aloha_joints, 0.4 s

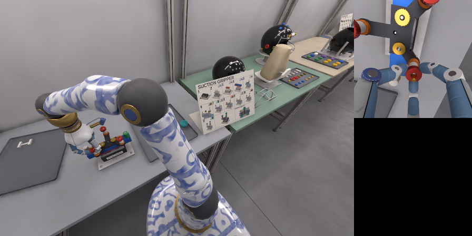R joints -18 25 24 89 -11 68 -116, 447 282 147, 0 0 -100, -94 34 0, 23, tips 0 -19 146, 18 10 146, -16 11 146. Torso joints 513. Base. Head -30 47. Camera 9 111 657, 59 -34 -73, -50 -87 0
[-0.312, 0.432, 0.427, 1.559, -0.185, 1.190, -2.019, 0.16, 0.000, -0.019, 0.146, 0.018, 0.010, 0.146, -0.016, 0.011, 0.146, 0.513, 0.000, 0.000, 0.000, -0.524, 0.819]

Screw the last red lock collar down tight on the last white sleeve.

[-0.429, 0.414, 0.265, 1.558, -0.113, 1.182, -1.192, 0.05, 0.000, -0.012, 0.143, 0.008, 0.005, 0.141, -0.008, 0.004, 0.141, 0.513, 0.000, 0.000, 0.000, -0.524, 0.819]
